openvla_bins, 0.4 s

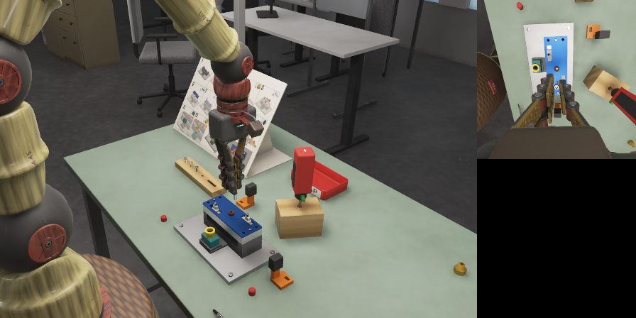R -11 51 1013, 1 86 50, 80 -31 52, 9. Camera 735, 0 -86 -51

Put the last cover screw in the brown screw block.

103 104 196 128 130 128 14
